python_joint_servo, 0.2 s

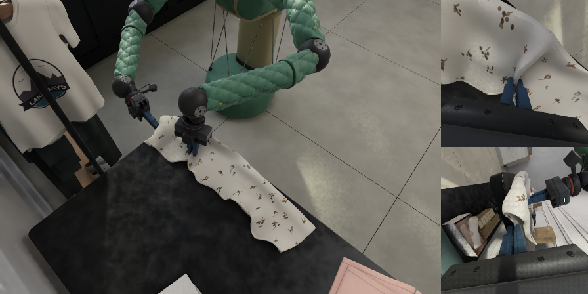R joints 70 -1 -68 51 127 -40 21, 975 355 830, 10 97 -22, 2 22 98, 3. L joints 83 50 -74 69 75 -90 37, 970 542 853, 16 6 -98, -35 94 0, 7. Torso joints 489. Camera 1302 955 1680, -41 -36 -84, -68 74 2
right.servo_j([1.229, -0.019, -1.191, 0.895, 2.210, -0.691, 0.360])
right.gripper.move(0.003)
left.servo_j([1.453, 0.880, -1.297, 1.201, 1.317, -1.566, 0.647])
left.gripper.move(0.007)
torso.move(0.489)

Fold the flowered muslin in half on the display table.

right.servo_j([1.231, -0.020, -1.194, 0.893, 2.207, -0.690, 0.363])
right.gripper.move(0.000)
left.servo_j([1.459, 0.888, -1.291, 1.221, 1.320, -1.581, 0.656])
